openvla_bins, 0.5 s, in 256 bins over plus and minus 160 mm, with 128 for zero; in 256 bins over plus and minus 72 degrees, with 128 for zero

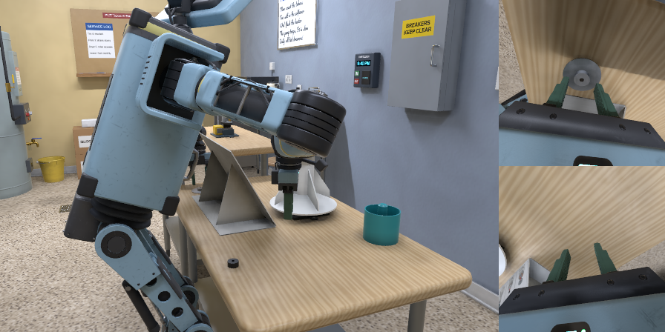R 104 120 1017, 1 97 24, -16 23 -96, 45. L -209 67 1642, 7 99 8, 94 -9 34, 48. Base. Camera 494, -1 -97 -24

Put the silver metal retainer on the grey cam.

83 178 123 128 101 121 105 128 128 128 128 128 128 111 128 128 128
